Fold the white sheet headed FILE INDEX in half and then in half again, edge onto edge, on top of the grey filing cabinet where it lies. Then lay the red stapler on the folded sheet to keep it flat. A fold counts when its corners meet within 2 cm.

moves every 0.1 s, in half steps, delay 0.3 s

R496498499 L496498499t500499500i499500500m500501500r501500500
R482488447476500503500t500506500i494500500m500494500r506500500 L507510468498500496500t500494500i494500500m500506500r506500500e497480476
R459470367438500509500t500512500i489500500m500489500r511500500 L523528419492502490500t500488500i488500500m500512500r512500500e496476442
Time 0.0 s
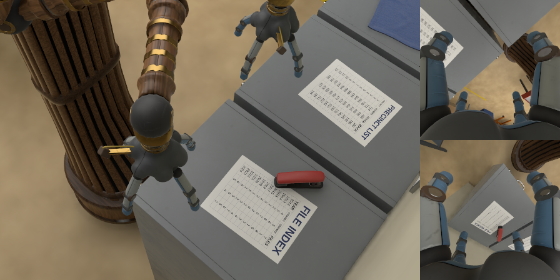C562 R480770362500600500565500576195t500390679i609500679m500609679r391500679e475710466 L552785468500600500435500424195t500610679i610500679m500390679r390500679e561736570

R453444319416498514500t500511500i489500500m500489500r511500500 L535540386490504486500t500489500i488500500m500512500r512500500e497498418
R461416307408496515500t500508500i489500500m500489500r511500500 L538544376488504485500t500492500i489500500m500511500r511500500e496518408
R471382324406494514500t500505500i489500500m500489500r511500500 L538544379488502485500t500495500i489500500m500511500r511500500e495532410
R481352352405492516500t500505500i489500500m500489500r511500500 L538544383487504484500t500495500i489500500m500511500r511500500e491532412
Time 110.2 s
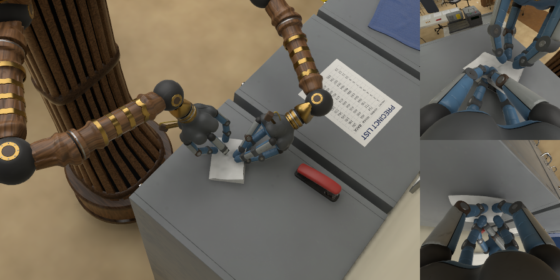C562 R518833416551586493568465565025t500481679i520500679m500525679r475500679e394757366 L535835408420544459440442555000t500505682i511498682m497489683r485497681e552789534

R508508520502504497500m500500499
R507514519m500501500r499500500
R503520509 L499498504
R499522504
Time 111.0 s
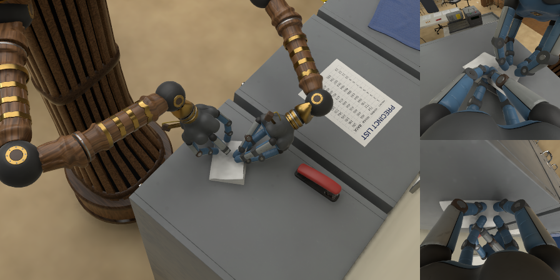C562 R520838419552585494568463563029t500476679i524500678m500525679r475500679e397762367 L535835408420544459440442555000t500505682i511498682m497489683r485497681e552789534

R497474498t500496502e497482498
R494468469i502499501e480474494
R487472436t500500501e461472490
R485484415t500501500i499500500
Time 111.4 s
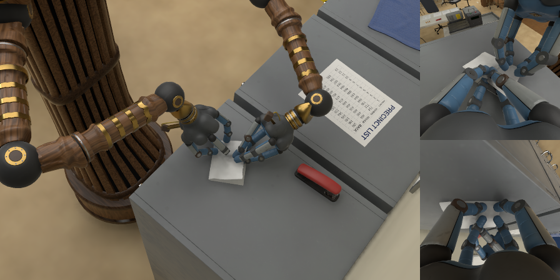C562 R519838419552585494568463563030t500476678i524500679m500525679r475500679e397763367 L535835408420544459440442555000t500505682i511498682m497489683r485497681e552789534

R485492408i499500500
R490510433
R494526469
R497530493
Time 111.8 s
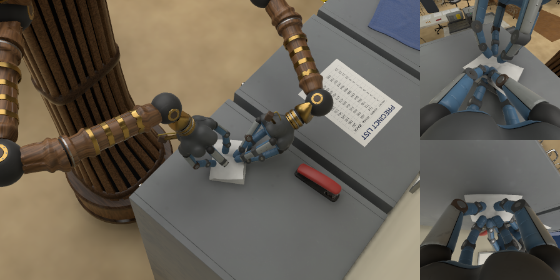C562 R517833404552585494568463563031t500475679i525500679m500525679r475500679e388757365 L535835408420544459440442555000t500505682i511498682m497489683r485497681e552789534

R501524503e511516502
R501516506e509510501
Ri501499500e509506501
Rt500497501
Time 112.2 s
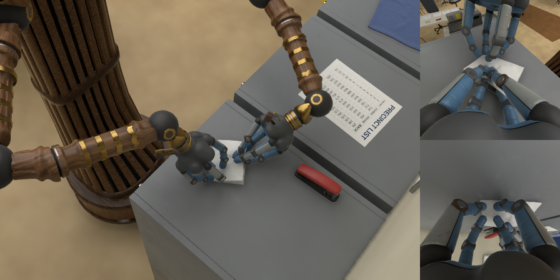C562 R516838396552585494568463563029t500476679i524500679m500525679r475500679e383760364 L534835407420544459440442555000t500505682i511498682m497489683r485497681e552789534

hold
Rt500496502 Lt500473484
Rt500495502i502497501 Lt500486492i477502483m503525482r524503483
L498496503t500509499i507502494m503492497r494503494
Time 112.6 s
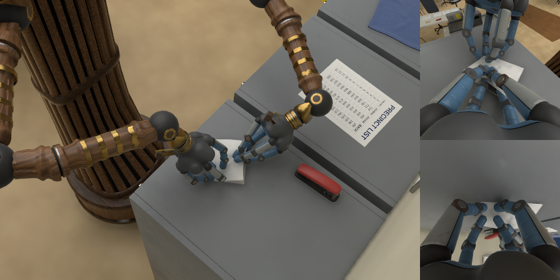C562 R516839396552585494568463563028t500478678i524502678m500525679r475500679e383760365 L535835408420544459440442555000t500505682i511498682m497489683r485497681e552789534

Rt500494502i502496501 Lt500535500i531502499m503469499r475503498
Rt500494503 L499496504t500546498i536502500m503459497r468504500
L502494504i533500501m501467499r467501502
Rt500494503i503496501 L502494504t500516497r481500500
Rt500494503 L509498508r484499501
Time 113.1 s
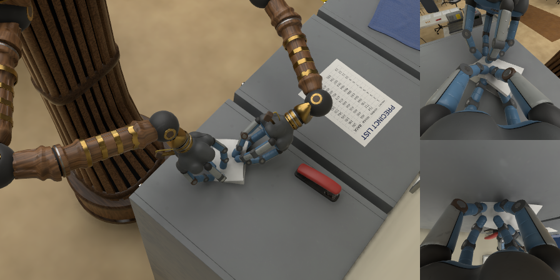C562 R516839397552585494568463563028t500477678i524501678m500525679r475500679e383760365 L534835408420544459440442555016t500517681i519500678m499481680r479499677e552789534

L515498513r485498501
Rt500493503 L525496519r485497502
Ri503496502 L537494525r487496501
L541490525r489495501
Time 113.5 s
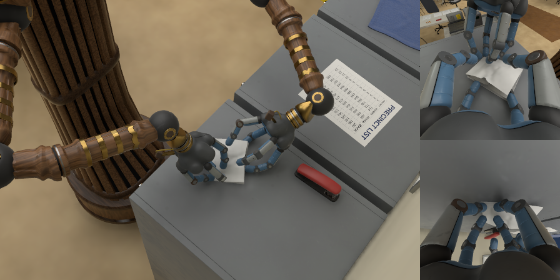C562 R516839397552585494568463563029t500477678i524501678m500525679r475500679e384760365 L535833408420544459440442555083t500552679i551500679m500449679r455502677e553788534

Rt500492504 L541484525r492495501
L538452523501496491500r496496501
L535416519506488480500r503499501
L535416512512480472500r507502500e529408546
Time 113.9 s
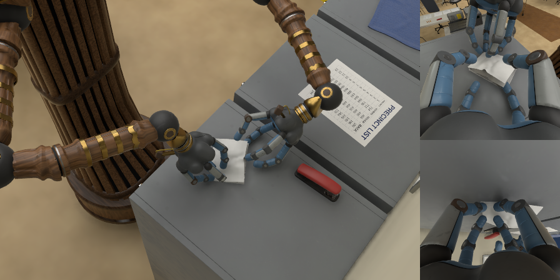C562 R516839397552585494568463563029t500476678i524500679m500525679r475500679e384760365 L543832412420544459440442555084t500552679i552500679m500448679r444501678e553787535

L538438501513474466500r507502499
Rt500492503 L540462491515472460500r505502499
L540476483517470456500
Ri504498501 L541484479517468456500
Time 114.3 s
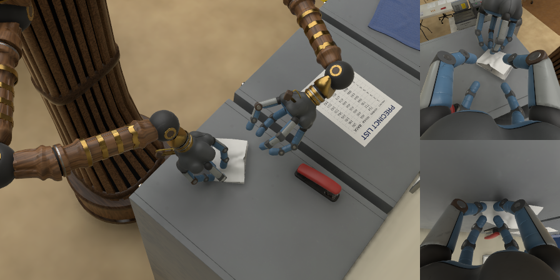C562 R517839397552585494568463563030t500476679i524500679m500525679r475500679e383760365 L552818415431556454428448546084t500552679i552500679m500448679r443498679e559774544

L540488476516470455500
L543492471517470456500
Rt500492504 L549496466516470458500
L560502451515472460500
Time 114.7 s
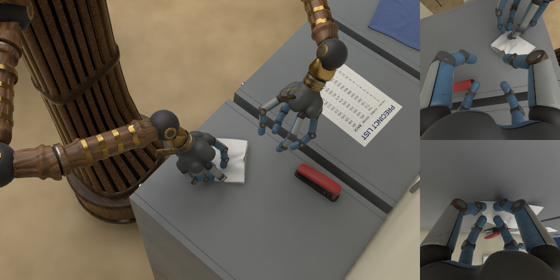C562 R517839397552585493568463563030t500476679i524499679m500525679r475500679e384760365 L562813412463579451407470522084t500552679i552500679m500448679r448500679e561751548

L571510437514474461500
Ri503499502 L577514429513474463500
Rt500491504 L576516430512476465500
L548510453510484475500
